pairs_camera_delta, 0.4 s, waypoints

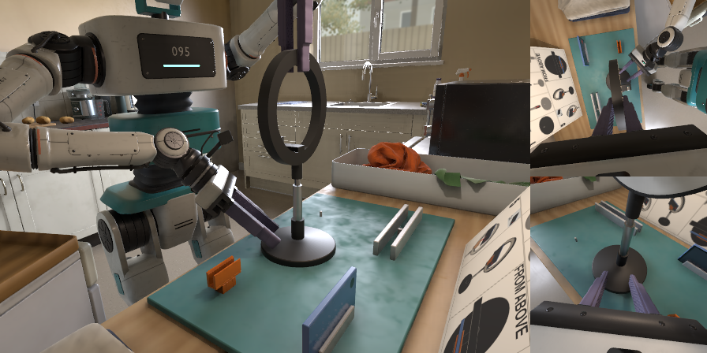R 13 114 653, 74 64 20, 1 28 -96, 50. L 52 -191 558, 3 96 29, -81 -14 57, 20. Base. Camera 1161, -4 -96 -29

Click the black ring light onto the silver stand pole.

R: position x=+0 y=+5 z=+1 rotation rx=+0.3 ry=-0.1 rz=+0.6 | L: position x=+1 y=+4 z=+0 rotation rx=-0.1 ry=+0.1 rz=+0.3 grip=-20
